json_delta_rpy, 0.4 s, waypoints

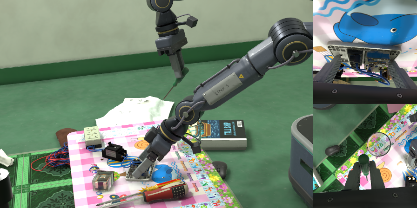R 593 -174 477, -20 15 -97, 63 78 -1, 16. L 755 -17 272, 61 -23 -76, 36 93 0, 89. Camera 940 1245 971, -17 -91 -38, -98 21 -5

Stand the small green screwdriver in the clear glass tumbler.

{"right": {"position": {"x": -24.0, "y": 51.0, "z": 11.8}, "rotation": {"roll": 14.9, "pitch": 9.7, "yaw": -20.4}, "grip": 0.10}, "left": {"position": {"x": -1.4, "y": -0.1, "z": -4.0}, "rotation": {"roll": 0.1, "pitch": 0.4, "yaw": 0.0}}}
